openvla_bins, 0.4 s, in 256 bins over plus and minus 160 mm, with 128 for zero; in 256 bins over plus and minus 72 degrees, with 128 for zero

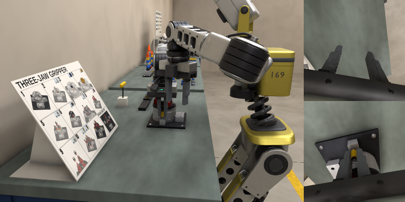R 43 46 1131, 3 92 39, -99 -3 14, 11. L 79 -5 897, 0 96 26, 79 16 -60, 50. Base. Camera 1257, 0 -97 -26

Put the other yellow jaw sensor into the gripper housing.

128 132 129 128 128 128 1 128 128 128 128 128 128 117 128 128 128
